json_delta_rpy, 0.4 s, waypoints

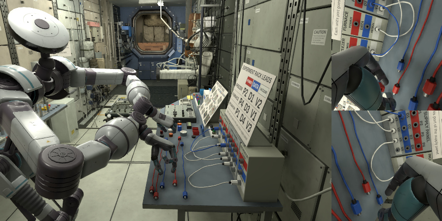R 704 -181 87, 19 -61 -77, 96 28 1, 18, tips 21 31 153, 23 85 155, 9 54 93. L 701 247 86, 19 60 -77, -96 29 0, 18, tips 22 -31 153, 23 -85 155, 8 -54 93. Base. Camera 746 -1047 653, -5 95 -32, 100 5 -1

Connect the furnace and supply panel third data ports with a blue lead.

{"right": {"position": {"x": -18.6, "y": 3.1, "z": -21.5}, "rotation": {"roll": -0.6, "pitch": 0.4, "yaw": -16.5}, "thumb": {"thumb_x": 0.0, "thumb_y": -0.6, "thumb_z": 0.0}, "index": {"index_x": -0.2, "index_y": -0.4, "index_z": -0.1}, "middle": {"middle_x": -0.3, "middle_y": -0.2, "middle_z": 0.0}}, "left": {"position": {"x": -18.5, "y": 24.1, "z": -20.6}, "rotation": {"roll": 0.9, "pitch": 0.4, "yaw": 18.0}, "grip": 0.16, "thumb": {"thumb_x": -0.2, "thumb_y": 0.7, "thumb_z": 0.0}, "index": {"index_x": -0.1, "index_y": 0.2, "index_z": -0.1}, "middle": {"middle_x": -0.1, "middle_y": -0.1, "middle_z": 0.2}}, "base": {"forward": 0.1, "left": 0.0, "turn_left": 0.0}}
